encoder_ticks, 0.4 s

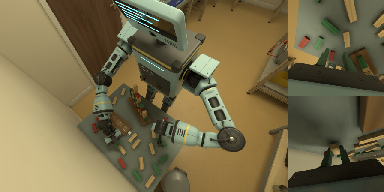R joints 74 7 -91 55 -80 36 -44, 550 79 25, 16 66 -74, -97 23 0, 24. L joints 101 57 -114 127 -92 72 87, 295 237 110, -19 -6 -98, 32 -95 0, 44. Torso joints 507. Base. Camera 534 324 1009, -36 -34 -87, -65 76 -3
2893,2133,1013,2677,1138,2461,1549,24,3195,2696,753,3491,1001,2862,3039,44,507,0,0,2048

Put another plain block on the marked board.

3060,2108,939,2692,1116,2680,1678,15,3214,2852,673,3512,658,2738,2797,44,507,0,0,2048
